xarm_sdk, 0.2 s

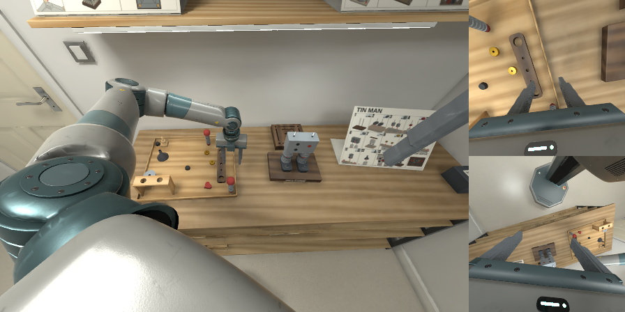R 409 -106 1360, -4 19 -98, -26 95 20, 128. L 543 375 878, 0 0 -100, 53 -85 0, 62. Base. Head 36 51. Camera 117 46 1583, 51 37 -78, 59 -81 0
right.set_servo_cartesian([409.3, -106.5, 1360.3, 168.7, 0.9, -164.8])
right.set_gripper_position(850)
left.set_servo_cartesian([543.0, 374.6, 878.5, 179.9, -0.2, 32.0])
left.set_gripper_position(413)
base.move(0.0, 0.0, 0.0)
head.move(36.3, 50.9)

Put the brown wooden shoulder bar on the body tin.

right.set_servo_cartesian([409.3, -106.4, 1360.3, 168.8, 0.9, -164.8])
left.set_servo_cartesian([520.0, 411.3, 847.3, 180.0, -0.2, 38.5])
